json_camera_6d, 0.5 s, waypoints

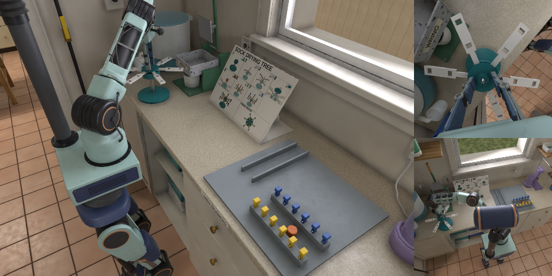R -282 -367 1419, 0 77 63, -14 63 -77, 46. Base. Camera 793, 0 -78 -63
{"arm": {"position": [-0.282, -0.367, 1.419], "rotation": [0.990, 0.085, -0.109, -0.138, 0.627, -0.767], "gripper": 0.046}, "base": [0.000, 0.000, 0.000]}

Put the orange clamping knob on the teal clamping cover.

{"arm": {"position": [-0.283, -0.393, 1.397], "rotation": [0.990, 0.087, -0.115, -0.144, 0.622, -0.770], "gripper": 0.046}, "base": [0.000, 0.000, 0.000]}
